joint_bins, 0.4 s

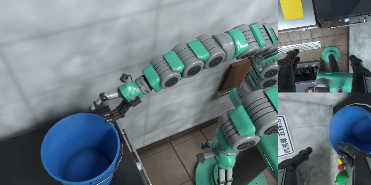R joints 4 10 -14 13 19 10 -173, 878 -2 1257, 88 14 -46, -46 -5 -89, 64, tips 0 -41 146, 12 40 146, -12 40 146. L joints -1 6 1 15 -1 34 90, 559 214 1161, 0 0 -100, 0 -100 0, 126, tips 0 75 145, 12 -74 147, -12 -74 147. Camera 890 463 1949, -17 -59 -79, -97 23 4

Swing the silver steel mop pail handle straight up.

99 115 137 151 124 112 130 129 128 128 128 128 128 128 128 128 128 128 128 128 128 128 128 128 255 128 128 128 128 128 128 128 128 128
